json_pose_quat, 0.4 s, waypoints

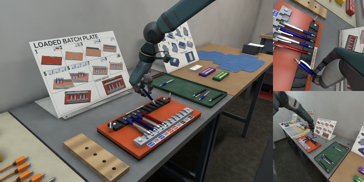R 306 -550 89, -45 14 -88, 74 -50 -45, 0, tips 16 35 124, 16 56 126, 7 44 69. Base. Camera 930 -78 460, -69 -58 -42, -66 75 5
{"arm": {"position": [0.306, -0.550, 0.089], "rotation": [0.173, -0.850, -0.468, 0.167], "gripper": 0.000, "thumb": [0.016, 0.035, 0.124], "index": [0.016, 0.056, 0.126], "middle": [0.007, 0.044, 0.069]}, "base": [0.000, 0.000, 0.000]}

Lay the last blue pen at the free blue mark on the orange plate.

{"arm": {"position": [0.434, -0.494, 0.085], "rotation": [0.206, -0.712, -0.637, 0.214], "thumb": [0.016, 0.039, 0.123], "index": [0.017, 0.052, 0.125]}, "base": [0.000, 0.000, -0.001]}
